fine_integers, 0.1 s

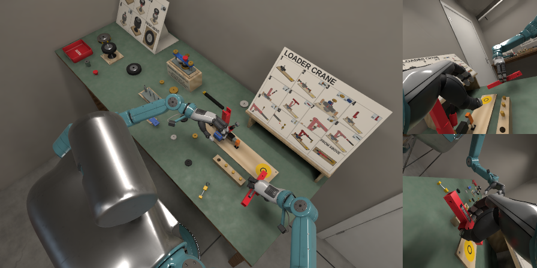R 459 -178 93, 17 33 -93, -16 94 31, 32, tips 15 24 124, 23 71 125, 6 71 125. L 480 63 177, 4 -70 -72, -50 61 -62, 47, tips 15 -15 125, 23 -77 126, 6 -76 125. Base. Camera 78 -275 1043, 35 39 -85, 74 -68 0
45888,-17801,9343,-1947,28962,4817,3207,1462,2379,12368,2346,7069,12502,602,7103,12492,47974,6314,17687,7318,-26725,11022,4689,1519,-1491,12481,2346,-7729,12558,646,-7631,12525,0,0,0

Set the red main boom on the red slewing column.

46226,-15166,10615,-2945,29003,6933,1750,1577,4168,11879,2261,6106,12303,559,6031,12112,48352,1201,16898,6504,-26125,12119,4556,1519,-1491,12382,2349,-7510,12559,646,-7531,12526,-1,19,0
